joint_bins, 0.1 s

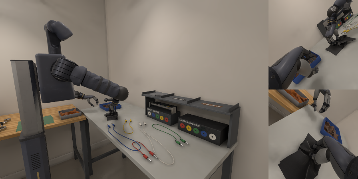R joints 62 11 -92 78 82 -44 -28, 468 111 21, -1 0 -100, 2 100 0, 0, tips 17 41 122, 22 56 125, 4 56 125, -13 52 122, -28 53 109. L joints -56 67 16 120 8 6 49, 386 328 87, 41 -28 -87, -79 36 -50, 25, tips 15 -27 124, 21 -67 125, 4 -67 126, -13 -67 121, -28 -70 109. Torso joints 780. Base. Camera -33 -955 432, 58 80 -15, 81 -59 -2

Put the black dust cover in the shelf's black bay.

130 129 129 130 128 126 130 0 128 128 128 128 127 128 128 128 128 128 128 128 128 128 128 128 128 128 128 128 128 128 66 128 128 128 128 128 128 128 128 128 128 128 128 128 128 128 128 128 128 128
